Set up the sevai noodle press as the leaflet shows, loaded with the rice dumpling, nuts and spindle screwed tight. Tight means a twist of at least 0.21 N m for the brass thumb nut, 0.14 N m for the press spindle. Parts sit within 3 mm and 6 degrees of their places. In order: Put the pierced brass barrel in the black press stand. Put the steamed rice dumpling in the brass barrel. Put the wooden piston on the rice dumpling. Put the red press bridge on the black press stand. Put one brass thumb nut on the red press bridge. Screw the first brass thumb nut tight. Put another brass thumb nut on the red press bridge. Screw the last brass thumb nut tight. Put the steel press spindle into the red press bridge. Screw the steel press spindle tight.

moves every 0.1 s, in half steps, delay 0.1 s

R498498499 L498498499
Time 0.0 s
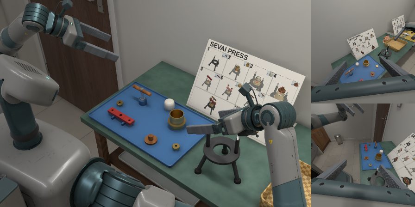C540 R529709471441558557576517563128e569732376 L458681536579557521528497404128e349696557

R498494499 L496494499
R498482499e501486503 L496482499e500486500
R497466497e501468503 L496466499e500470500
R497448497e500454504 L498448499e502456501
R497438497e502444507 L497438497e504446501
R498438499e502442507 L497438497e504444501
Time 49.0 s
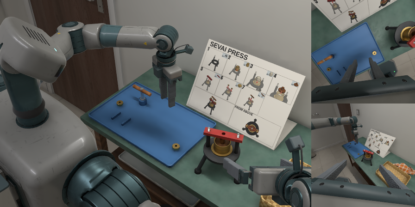C540 R551681405483557580598517509128e550714309 L501741535500600500551500414046e418681555

L414550575500460500503
L416550575500460500500
L416548575500460500500
L416548575500460500500
L414548575500460500503
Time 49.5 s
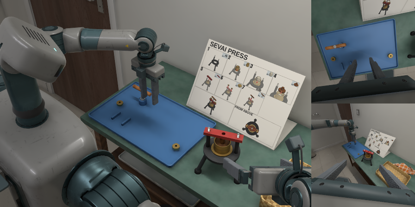C540 R551681405483557580598517509128e550714309 L483752551500600500574500433049e398686557

L414548576502460501500
L414550575502462501500e431506496
L416550575500460500500
L417550573500462500500
L419548574500460500500
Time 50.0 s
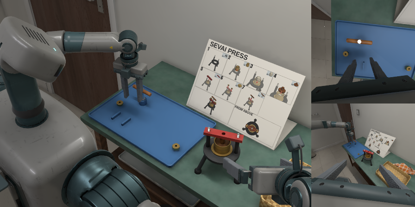C540 R551681405483558580598516509128e550714309 L465763568500600500590500457052e381688557

L426542566502466501503
L437534555502470501500
L456524537502480501500
hold
hold
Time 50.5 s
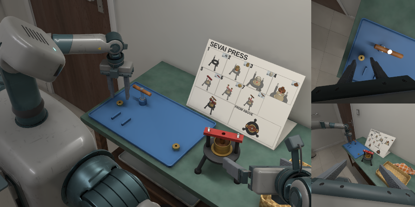C540 R551681405483558580598516509128e549714309 L451771581500600500598500481055e371690555

hold
L498498499
hold
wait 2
L501516498
L501532496
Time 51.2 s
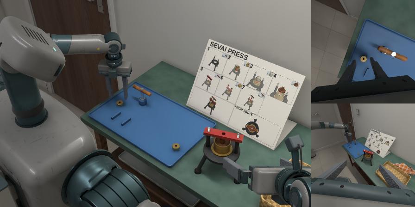C540 R551681405483558580598516509128e550714309 L450772582499600500598501482055e371690555

L501542496
L501538498
L498532499501500498500
L498526499
L496516499
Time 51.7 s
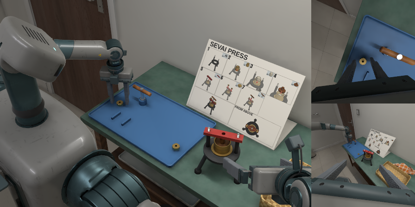C540 R551681405483558580598516509128e550714309 L450780582500600500598500482055e372693554

hold
hold
L498500499500500500465
hold
hold
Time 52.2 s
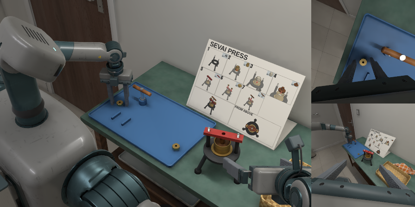C540 R551681405483558580598516509128e550714309 L450782582500600500598500482038e372694554

L498498499
L498494499
L501474498
L504450495
L507432492
L508428490
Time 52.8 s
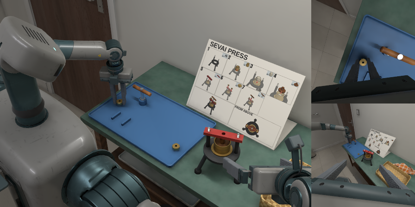C540 R551681406483558580598516509128e549714309 L451779582500600500598500482029e372693554

L505448491
hold
hold
hold
hold
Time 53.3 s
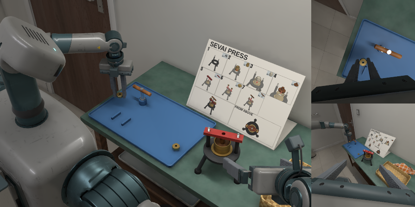C540 R551681405483558580598516509128e549714309 L452769580500600500598500482029e371690555

L516490485
L536482467500498500500e529496507
L563470445
L581464428500496500500
L590458419
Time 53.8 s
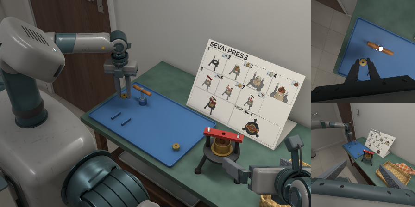C540 R551681406483558580598516509128e550714309 L459766575500600500599500483029e375689556

L594458414500496500500
L596456414500496500500
L597458413498496499500
L599456413498496499500
L597456413498496499500e607492493
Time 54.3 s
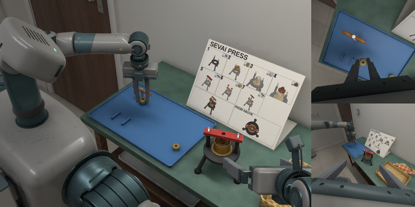C540 R551681405483558580598516509128e550714309 L479758556500600500599500486029e392690557

L596456414500496500500
L596456414500496500500
L594458414500496500500
L596456414501496498500
L596456414501496498500
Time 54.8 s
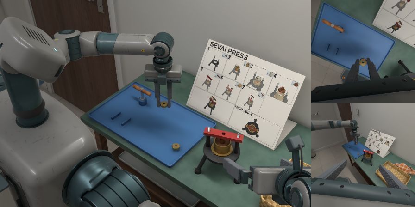C540 R551681405483558580598516509128e550714309 L501749538500600500599500489029e415688554

L596456414501496498500
L595456412500496500500
L594458414500496500500
L596456414501496498500
L596456414499496497500
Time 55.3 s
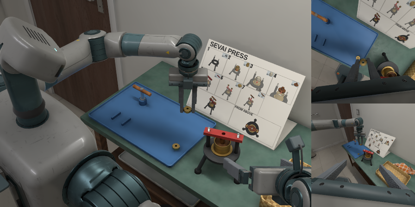C540 R551681405483558580598516509128e550714309 L522740519499600500600501492029e439684546

L596456414499496497500
L596456414501496498500
L594458414501496498500
L594458414501496498500
L594466414501494498500
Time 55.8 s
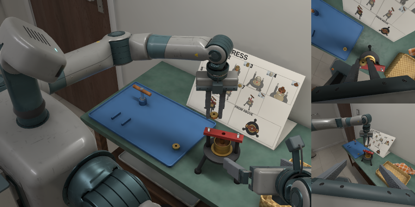C540 R551681405483558580598516509128e550714309 L543731501500600500600500495029e462678531

L591478417
L571506435501496498500
L546530457
L522530481
L507518494
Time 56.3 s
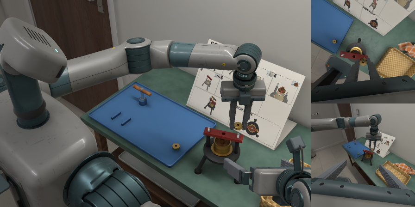C540 R551681405483558580598517509128e550714309 L559731486499600500600501498029e478674513

L498504499501498498500
L496500499
hold
hold
L496508499
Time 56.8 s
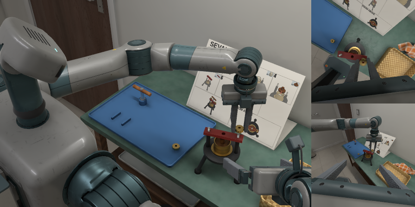C540 R551681405483558580598516509128e550714309 L560733486500600500600500499029e479675512

L496516500
L496520500
L497518501
L498518499
L496518499
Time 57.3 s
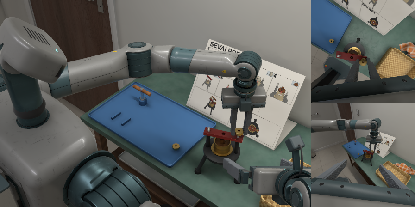C540 R551681405483558580598517509128e550714309 L560736486500600500600500499029e479677512

L496512499
L496506499500508500500
L498502499500546500500
L498502499500588500500
L498502499500620500500
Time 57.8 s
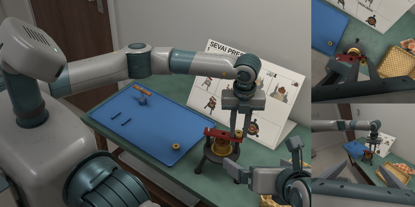C540 R551681405483558580598516509128e550714309 L560738486500600500599500485029e479678511

L498502499500632500500
L498502499500636500500
L498502499500638500500
L498502499500638500500
L498502499500638500500
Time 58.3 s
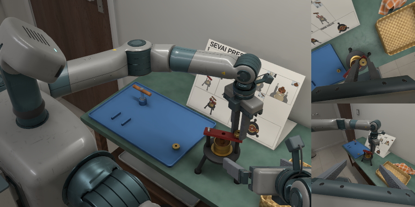C540 R551681405483558580598516509128e550714309 L560738486500600500544500410029e479676512

L498502499500638500500
L498502499500638500500
L498502499500638500500
L498502499500638500500
L498502499500638500500
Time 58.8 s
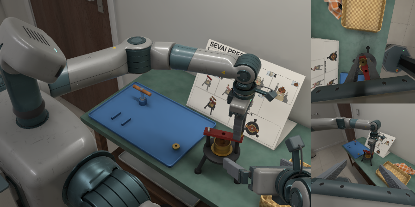C540 R551681405483558580598516509128e550714309 L560738486500600500447500415029e478673513

L498502499500638500500
L498502499500638500500
L498502499500638500500
L498502499500636500500
L498502499500636500500
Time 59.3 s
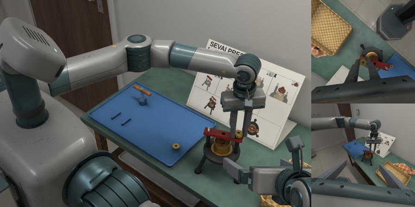C540 R551681405483558580598516509128e550714309 L560738486500600500400500500029e479672513

L498502499500638500500e505504493
L498502499500638500500
L498502499500638500500
L498502499500638500500
L498502499500638500500
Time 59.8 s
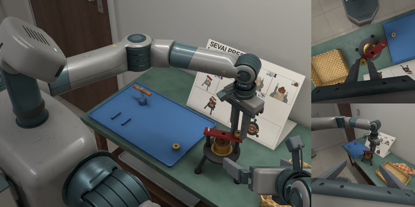C540 R551681405483558580598516509128e550714309 L560738486500600500447500585029e479671513

L498502499500630500500
L498502499500592500500
L498502499500550500500
hold
hold
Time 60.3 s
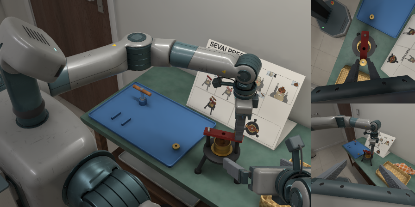C540 R551681405483558580598516509128e550714309 L560738486500600500514500599029e479670513

hold
hold
L498502499500500500514
L498502499500500500509
hold
hold
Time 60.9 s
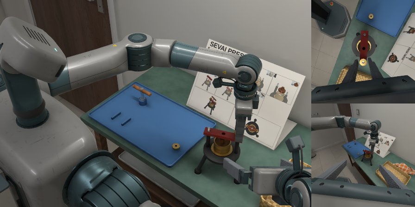C540 R551681405483558580598517509128e550714309 L560739485499600500515500599038e479670512

L494496500501476498500
L496496500501432498500
L496496500501392498500
L498496499500370500500
L496498499500364500500
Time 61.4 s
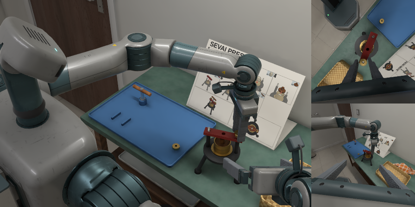C540 R551681405483558580598516509128e550714309 L560739486500600500474500597038e479670513

L498498499500362500500
L496498500500362500500e502512494
L497496501500362500500
L497496501500362500500
L498496499501362498500
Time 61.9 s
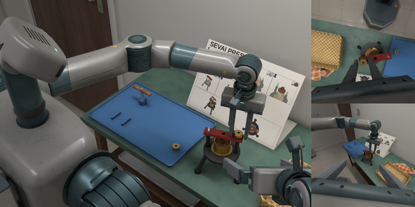C540 R551681405483558580598516509128e550714309 L560739486499600500404499528038e479672512

L496498499501362498500
L496498499501362498500
L496498500500360500500
L496498500500360500500
L497498501500362500500e500514494
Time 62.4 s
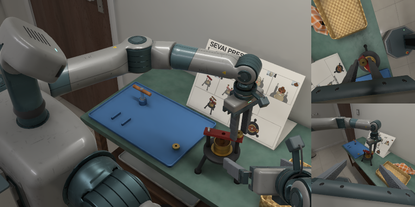C540 R551681405483558580598516509128e550714309 L560739486499600500426500432038e479672512

L498498499501362498500
L496498499501362498500
L496498499501362498500
L496498500500362500500
L496498500500362500500
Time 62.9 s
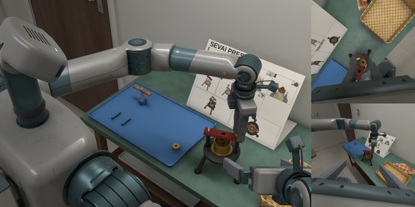C540 R551681405483558580598516509128e550714309 L560739485500600500520500402038e479675512

L497498501500362500500
L498498499500362500500
L498498499500362500500
L496498499500362500500e504518491
L496498500500362500500
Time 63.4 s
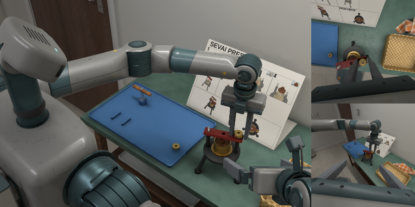C540 R551681405483558580598517509128e550714309 L560739486500600500594500466038e479676512

L496498500500360500500
L496498499500360500500
L496498499502362501500
L496498499502386501500
L498498499500430500500
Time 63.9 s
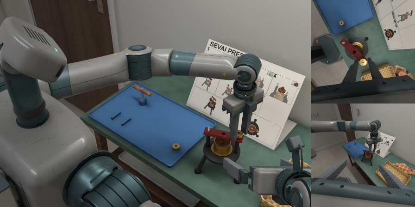C540 R551681405483558580598516509128e550714309 L560739486500600500578500563038e479680511

L497498501
hold
L496498500500498500481
hold
hold
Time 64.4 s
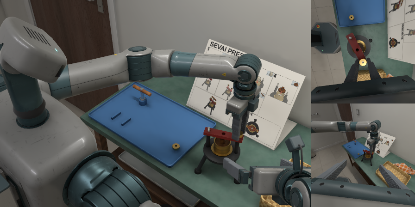C540 R551681405483558580598516509128e550714309 L560739486500600500562500578029e479681511

hold
L498498499500526500500
L498498499500570500500
L498498499500608500500
L498498499501630498500
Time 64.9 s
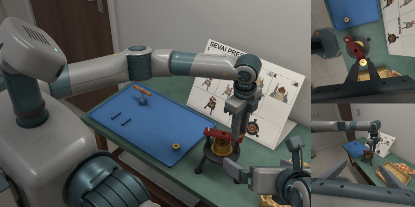C540 R551681405483558580598516509128e550714309 L560739486500600500579500562029e479680511

L498498499501636498500
L497498501500638500500
L497498501500638500500
L498498499500638500500
L498498499500638500500
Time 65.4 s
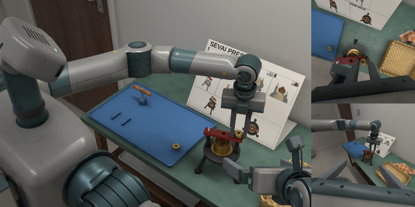C540 R551681405483558580598516509128e550714309 L560739486500600500594500467029e479677511

L498498499500638500500
L498498499498640499500
L498498499498640499500e503496497
L498498499498640499500
L498498499498638499500
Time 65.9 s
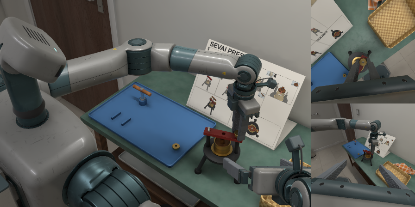C540 R551681405483558580598516509128e550714309 L560739486499600500520500402029e479675512

L498498499498638499500
L498498499498638499500
L499498497498638499500
L499498497498638499500
L499498497498640499500
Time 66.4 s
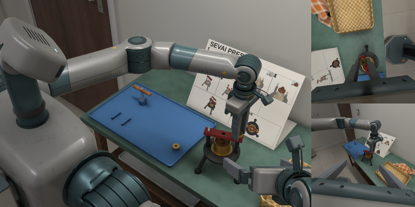C540 R551681405483558580598516509128e550714309 L560739486500600500426500432029e479673512

L499498497498640499500
L499498497500640500500
L499498497500638500500
L499498497500638500500
L499498497500638500500
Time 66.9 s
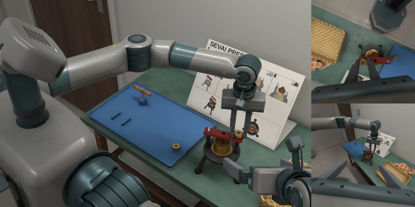C540 R551681405483558580598516509128e550714309 L560739486500600500404500528029e479671513

L497498497500640500500
L496498499500640500500
L496498499500638500500
L496498499500638500500
L496498499500614500500
